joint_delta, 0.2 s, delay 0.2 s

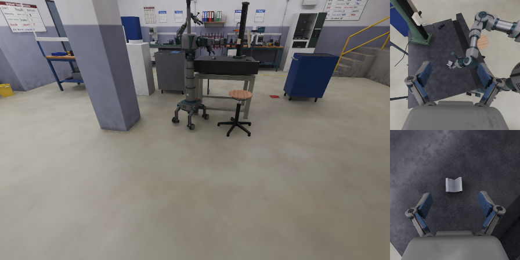R joints 89 25 -97 115 -136 95 109, 519 -70 1078, 66 -17 -73, -29 -96 -4, 96. L joints 101 40 -42 98 -66 85 -9, 425 95 1492, 23 -80 -56, -97 -20 -12, 96. Torso joints 460. Base. Camera -2042 -1620 1459, 68 51 -54, 60 -80 0

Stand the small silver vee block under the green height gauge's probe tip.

R510479464494482501513500 L501499500499500500500500
